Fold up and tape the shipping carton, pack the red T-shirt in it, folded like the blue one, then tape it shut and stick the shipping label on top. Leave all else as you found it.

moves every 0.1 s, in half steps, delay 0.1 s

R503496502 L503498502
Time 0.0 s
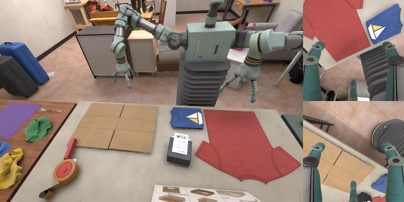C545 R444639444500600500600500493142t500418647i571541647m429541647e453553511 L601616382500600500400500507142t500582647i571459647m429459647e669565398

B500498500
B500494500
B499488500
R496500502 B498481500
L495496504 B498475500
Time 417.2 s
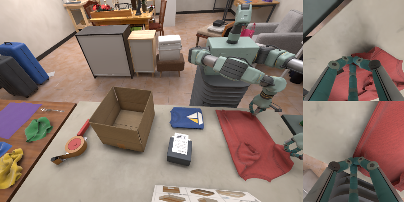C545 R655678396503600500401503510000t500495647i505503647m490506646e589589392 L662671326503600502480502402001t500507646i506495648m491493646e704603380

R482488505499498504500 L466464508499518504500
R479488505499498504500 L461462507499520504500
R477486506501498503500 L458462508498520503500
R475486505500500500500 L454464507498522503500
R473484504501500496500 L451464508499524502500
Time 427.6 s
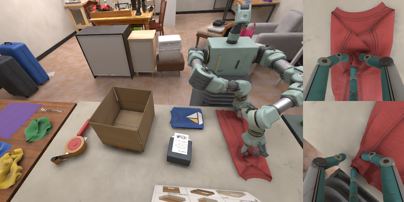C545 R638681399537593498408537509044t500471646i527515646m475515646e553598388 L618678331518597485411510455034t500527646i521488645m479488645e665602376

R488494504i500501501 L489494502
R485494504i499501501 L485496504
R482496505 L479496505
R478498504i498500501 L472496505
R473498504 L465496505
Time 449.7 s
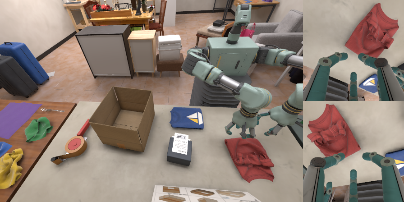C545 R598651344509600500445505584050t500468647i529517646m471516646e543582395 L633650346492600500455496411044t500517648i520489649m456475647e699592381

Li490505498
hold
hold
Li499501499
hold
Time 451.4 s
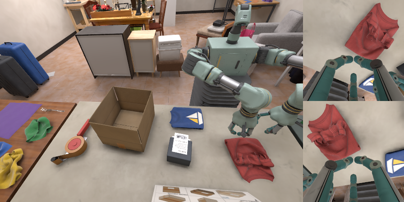C545 R598651344509600500445505584032t500490647i509505647m455526647e543582395 L633650346492600500455496411032t500510647i509495646m455474647e699592381

R499496504500498500500 L501498503500502500500
R499498504500494500500 L501498503500506500500
R501498506499488502500 L501498503498512499500
R501500506499482502500 L501500503498518499500
R501502506499476502500 L499502504498526499500
R501504506499470502500 L501504506498532499500
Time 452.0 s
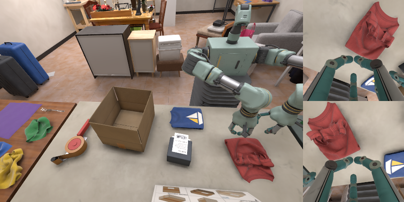C545 R598651345509600501441505580032t500490647i509505647m455526647e544582395 L634650346492600500450496414032t500510647i509495646m455474647e699591381

R503510507498464503500 L501510506498538499500
R503514507498460503500 L501514506497542498500
R503518507498458503500 L499520504497544498500
R504522505496458502500 L499524504497546498500
R504526505496458502500 L499528504498546496500
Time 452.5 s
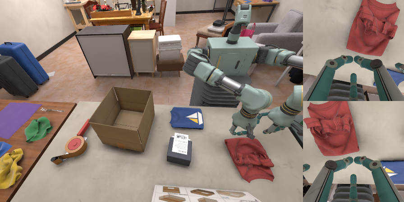C545 R598654346506600501420504560032t500490647i509505647m455526647e545584394 L634653346494600501426495433032t500510647i509495646m455474647e699592380

R503530507498458503500 L499530504498546496500
R503534507498458503500 L499532504497544498500
R503536507498458503500 L501534503498544499500
R504538505499458502500 L501538503498544499500
R504540505499458502500 L501542503497544498500
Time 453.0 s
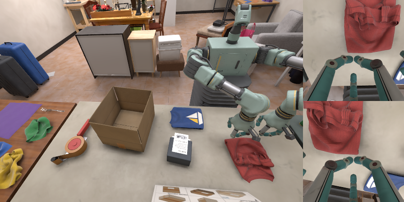C545 R599661347504600501405503532032t500490647i509505647m455526647e546587393 L634661346496600501408496462032t500510647i509495646m455474647e698595379

R502544504498458503500 L501544503497544498500
R503546502496460502500 L499546504497542498500
R505554503497470501500 L498554503499534497500
R505558503497478501500 L495560504499524497500
R503558502499486502500 L496560502498516499500
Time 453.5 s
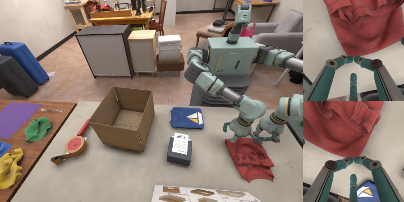C545 R599670347502600501400502506032t500490647i509505647m455526647e547592391 L634670346497600500401498489032t500510647i509495646m455474647e697599378

R503552502499490502500 L496554502500512500500
R502538501500494500500 L498540503
R502524501 L498526503500504500500
R501512503500498500500
hold
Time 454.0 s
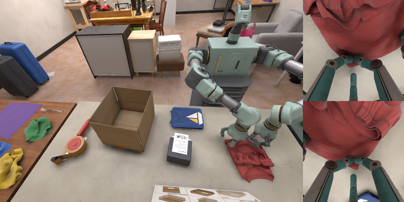C545 R600681347502600500400502498031t500490647i509505647m455526647e548598389 L633681346498600501400498498032t500510647i508495646m455474647e696606377

hold
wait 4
R501500503 L501502503
R501502503
hold
R499502502
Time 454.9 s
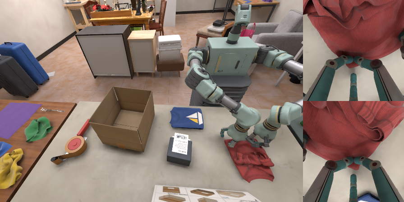C545 R600682347501600500400501498031t500491647i508505647m455526647e548599389 L633682347498600501400498498031t500509647i508495646m455474647e696606377

L499502502
R499502502
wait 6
R501502503498500499500 L501502503497500501500
R499504504494500498500 L501504503494500501500
R499504504491500496500 L501504503491500503500
R498504503489500495500 L499504504491500503500
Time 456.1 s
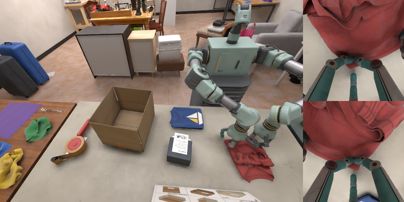C545 R600682347502600498400502498031t500491647i508505646m455526647e547599389 L633682346498600499400497498031t500509646i508495646m455474647e697607377

R498506503489500495500 L501504503491502503500
R498506503491500496500 L501506503491502503500
R499504504492500497500 L501506503491500503500
L501504503
hold
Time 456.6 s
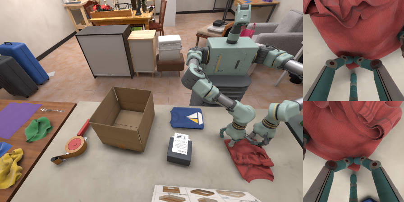C545 R600683347505599491400505497030t500491646i508505646m455526647e543599390 L633683347495599491400495499031t500509646i508495646m455474647e699607378

hold
R499504502
hold
hold
Lm500499499
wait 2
Lt500486491i489507492m512507500
Lm506504503
Lt500488493i490506492m513508500
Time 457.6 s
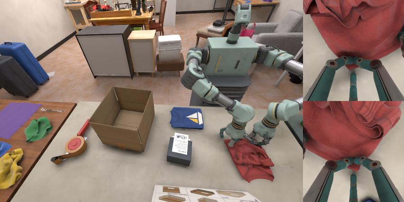C545 R600683347505599491400505497030t500491646i508505646m455526647e543599390 L633683347495599491400494499022t500504643i505496644m460476646e699607378

Li491508492m514509498
Lm515510496
L501500503m510507497
hold
hold
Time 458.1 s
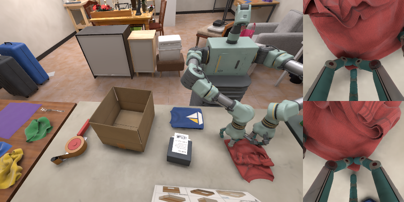C545 R600683347505599491400505497030t500491646i508505646m455526647e543599390 L633683347495599491400495499010t500503643i504493643m476487644e699607378

hold
Rt500514491i490494492m513492500
Rm507496503
Ri490494493m515492499
Ri491492492m517491496
Rm516491496
hold
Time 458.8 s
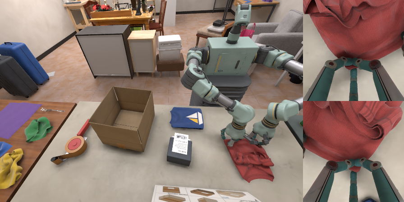C545 R600683347505599491400505497014t500497643i504506644m470518647e544599390 L633683347495599491400495499009t500503643i504493643m476487644e699607378

hold
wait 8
R499498502 L502498501
R499496502 L502496501
R498492499 L500492500
R498488499 L500488500
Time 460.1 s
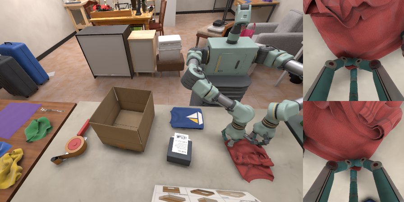C545 R600683347505599491400505497009t500497643i505507643m477513645e543599390 L633683347495599491400495499009t500503643i504493643m476487644e700607378

R498482496 L499482497
R499478494 L499478497
R499472494 L499472494
R499468494 L499468494
R500462493 L500464493
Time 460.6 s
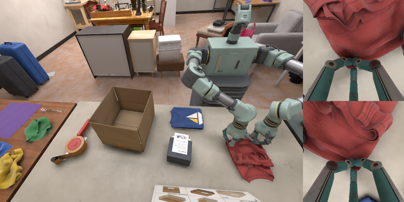C545 R600678346505599491400505497008t500497642i504507643m478513644e544597391 L633678345495599491400495499009t500503643i504493643m477488644e699604378

R500458490 L500460490
R501452488 L499454487
R499450487 L498450484
R501498503 L501498503
R499516509
